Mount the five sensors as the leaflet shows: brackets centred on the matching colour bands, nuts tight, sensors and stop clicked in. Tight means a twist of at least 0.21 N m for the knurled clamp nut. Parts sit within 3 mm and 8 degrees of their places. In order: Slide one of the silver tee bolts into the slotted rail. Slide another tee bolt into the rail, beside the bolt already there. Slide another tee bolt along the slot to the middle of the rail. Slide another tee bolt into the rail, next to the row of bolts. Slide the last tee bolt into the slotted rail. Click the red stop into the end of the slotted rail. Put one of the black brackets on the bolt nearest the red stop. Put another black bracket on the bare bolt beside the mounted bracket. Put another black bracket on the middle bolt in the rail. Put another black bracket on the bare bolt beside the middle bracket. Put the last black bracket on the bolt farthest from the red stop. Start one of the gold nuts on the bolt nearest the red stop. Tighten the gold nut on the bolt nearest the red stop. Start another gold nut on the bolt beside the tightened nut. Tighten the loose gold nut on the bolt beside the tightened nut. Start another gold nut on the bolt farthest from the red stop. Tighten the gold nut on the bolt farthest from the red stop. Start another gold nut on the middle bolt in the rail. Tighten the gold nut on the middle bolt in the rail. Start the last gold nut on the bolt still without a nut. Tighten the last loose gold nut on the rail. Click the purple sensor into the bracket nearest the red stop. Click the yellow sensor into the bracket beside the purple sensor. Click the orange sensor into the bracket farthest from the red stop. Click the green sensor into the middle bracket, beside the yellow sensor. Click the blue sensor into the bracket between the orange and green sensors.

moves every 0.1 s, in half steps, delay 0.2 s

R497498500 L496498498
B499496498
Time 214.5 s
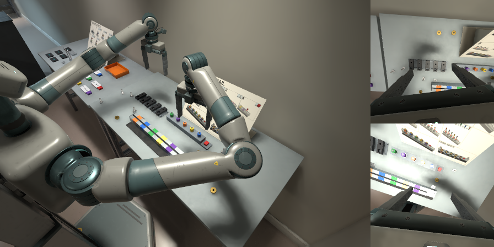C546 R503643392500600500584500445128e534613322 L452642496500600500584500445128e378608469

B496486492
B492473484
B488460476
B485450470
B484444466
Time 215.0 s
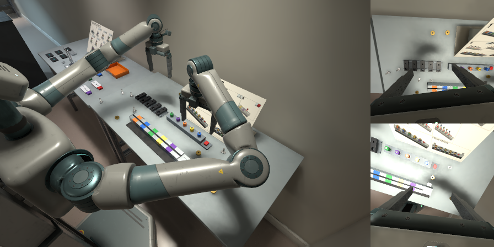C546 R512643379500600499581499442128e540613307 L465642484500600499581499442128e392608460

B483442465
B483444466
B484449468
B487456472
B490467479
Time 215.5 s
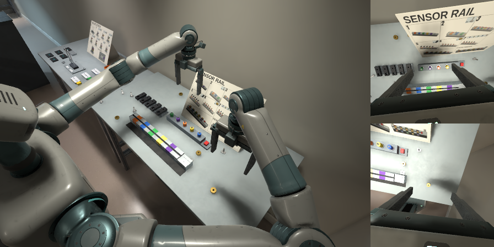C546 R538644334499600500573500432128e556613261 L505642445499600500573501432128e427608431

B494480488
hold
hold
hold
hold
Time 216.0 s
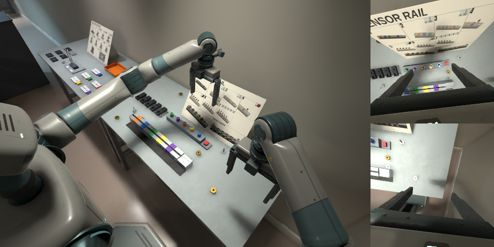C546 R544643320500600500570500429128e559613246 L516642432500600500570500429128e438608421

hold
hold
hold
hold
hold
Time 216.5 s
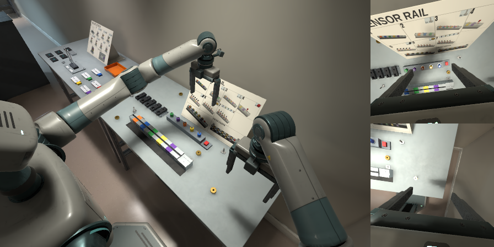C546 R545643319500600500570500429128e559613245 L516642431500600500570500429128e438608421

hold
hold
hold
E512501
E538502
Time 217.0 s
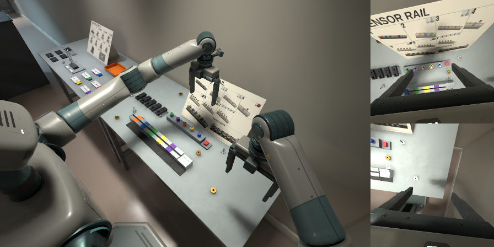C546 R544643320500600500570500429128e559613245 L516642432500600500570500429128e438608421

E568503
E587504
E585504
E560503
L496498500
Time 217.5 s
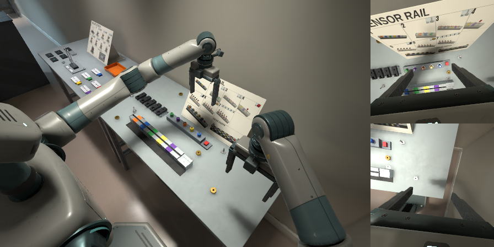C546 R544643320500600500570500429128e559613245 L516642432500600500570500429128e438608421

hold
hold
hold
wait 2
R511498486500510500500e498492481 L480504505500500500460
R531498468500522500500e494480454 L460512514500500500460e461506530
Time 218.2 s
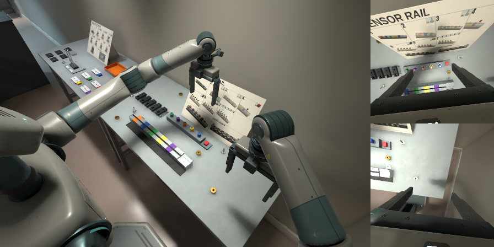C546 R544643320500600500570500429128e559613245 L516642432500600500570500429128e438608421

R564498439499540498500e485462416 L428526530500502500460e419502558
R590496415499554498500e475452392 L400534541499502498460e388490576
R607496398500566500500e469464388 L377542549499502498460e366480581
R611496394502568499500e472488403 L368546554497502499483e352468570
R604498402502564499500e477506429 L366550555e357478559
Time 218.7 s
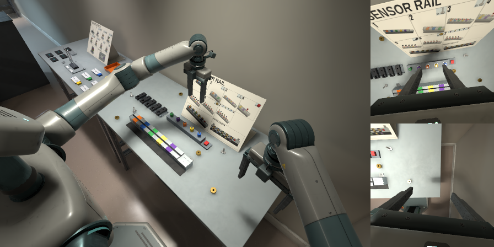C546 R557644309500600499549499413128e555605227 L503647438500600501570501428041e419607434

R591498417499556498500e483510450 L366550555496502502500e363500547
R563498441499538498500 L368552554498504501500
R536498468499522498500 L369552555
R514496487 L370550557498502501500
L367546556498502501500
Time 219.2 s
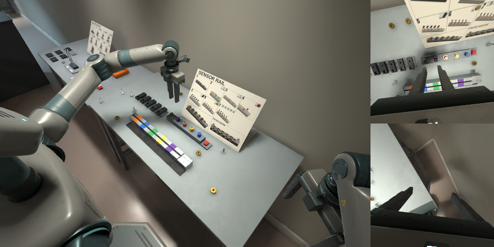C546 R578644290499600500509501400128e551606214 L474658450500600501568500427036e387608445

L366546555e380528508
R496498500499500498500 L366546555500502500500e381522501
L366546555500504500500
L368548554
L371550555
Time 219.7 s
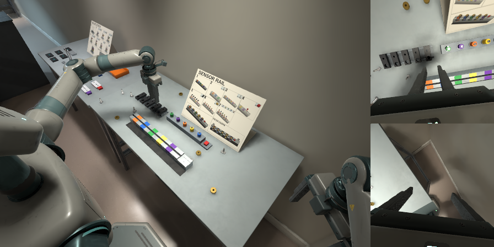C546 R579643289500600500507500400128e551607214 L445670463501600500567500426036e358614447

L375550553499502503500
L389546546
L411540536501502502500
L444530522
L473522508
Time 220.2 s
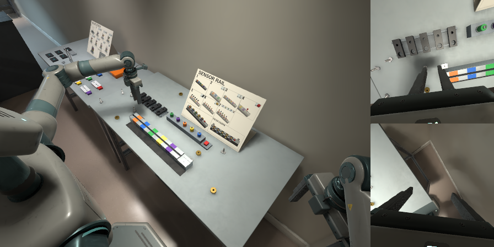C546 R578643289500600500507500400128e551607214 L417681474500600500565500424036e337620443

hold
L499504498500500500500
hold
hold
hold
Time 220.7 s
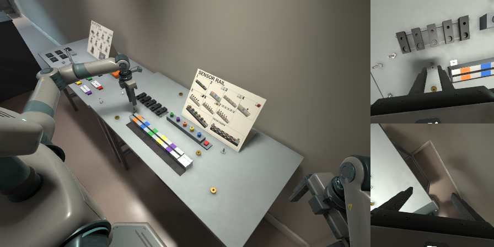C546 R579643289500600500507500400128e551607215 L412685476500600500565500424036e334621442

R499498498
hold
L499496498
R498496496
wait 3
L499512498
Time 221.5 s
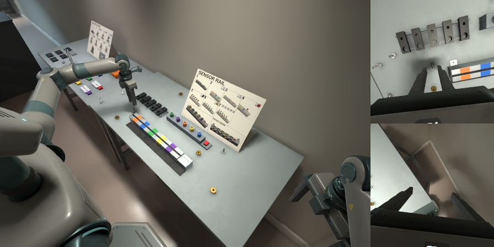C546 R579643289500600500507500400128e551607214 L412685476500600500565500424036e334621442

L499528498500502500500e505502502
L499548498
L499556498502502499500
R497500499 L499548498
L499530498
L499512498
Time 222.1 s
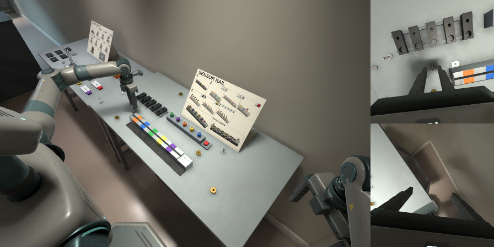C546 R579643289500600500507500400128e551606214 L413693476500600500564500423036e334623442

hold
hold
hold
L499498498500500500464
hold
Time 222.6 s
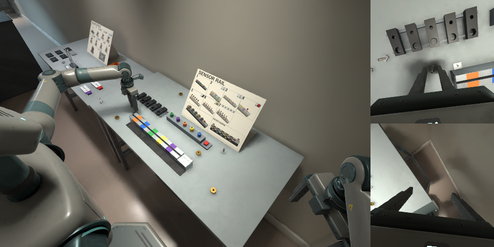C546 R578643289500600500507500400128e551606214 L413696476500600500564500423036e334623442

hold
hold
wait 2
L497476499
L499452498500502500500
L509420487500506500500
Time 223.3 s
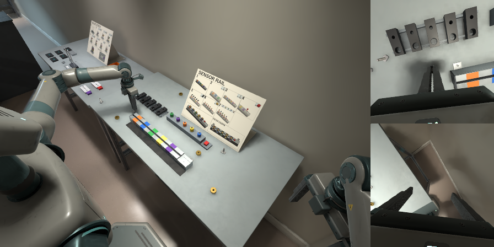C546 R578643289500600500507500400128e551606214 L413695476500600500564500423007e334623442

L526404466500514500500
L553422430500528500500
L577456401498540501500e552484517
L593486383498550501500e571492519
L596498377498552501500e583496520
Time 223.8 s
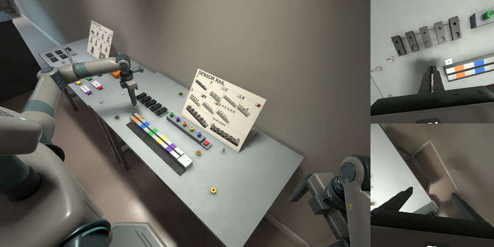C546 R578643289500600500507500400128e551606214 L419680469500600501555501416007e339619444

L597500374498552501500e591502519
L597500374499552498500e601502516
L597500374499554498500e610502512
L597502374499554498500e619502508
L597500374497552499500e628502504
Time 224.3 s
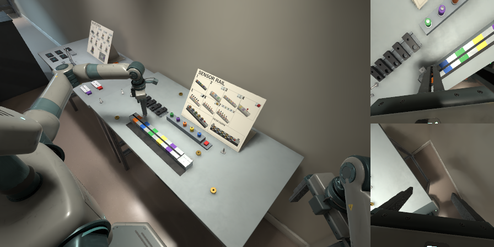C546 R579643289500600500507500400128e551606214 L441679441500600501517501402007e359618447

L597500374497552499500e633500492
L597498374497552499500e638502488
L595500373499552498500e642502477
L597500374499552498500e644500467
L598500376499552498500
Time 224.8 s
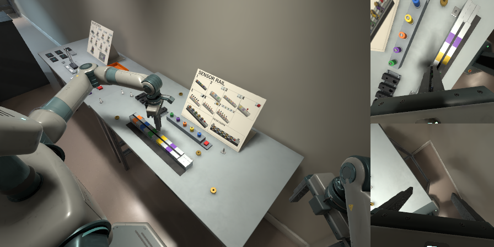C546 R579643289500600500507500400128e551606214 L464680413499600500476500403007e389618446

L598498376499552498500
L595496378499552498500
L583502390499546498500
L567510408499538498500
L540518444499524498500
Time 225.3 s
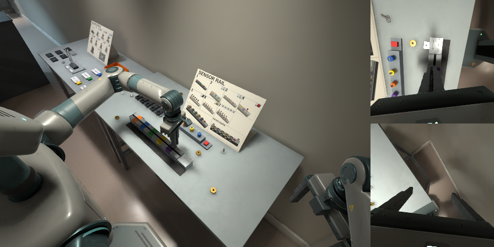C546 R579643289500600500507500400128e551606214 L486680385499600500439500421007e421618434

L517518476
hold
L496504502
hold
hold
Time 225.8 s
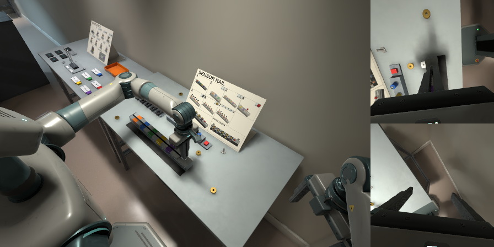C546 R579643289500600500507500400128e551606214 L493683375500600500429500430007e428620430

hold
hold
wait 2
L497498499
hold
L496498500
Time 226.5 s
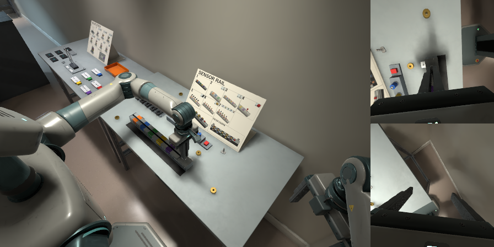C546 R579643289500600500507500400128e551606214 L493683375500600500429500430007e428620430

hold
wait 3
L495506504
L493514508
L491520509
L491518504
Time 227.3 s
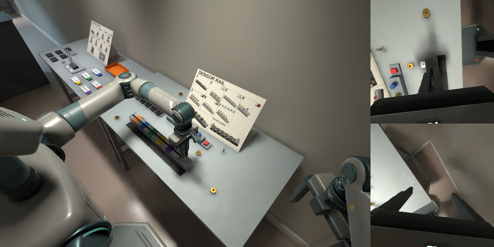C546 R579643289500600500507500400128e551606214 L493684376500600500429500430007e427621430

L492512502
L496506500
hold
hold
hold
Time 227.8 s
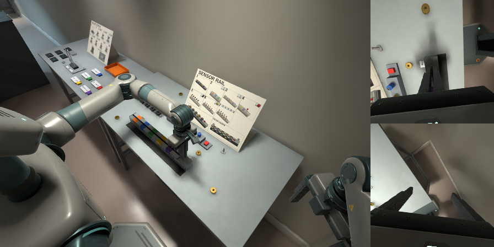C546 R579643289500600500507500400128e551606214 L492687377500600500429500430007e426623431

L488502508
L481500516e485496510
L474500524
L469500528
L463502533
L455502541
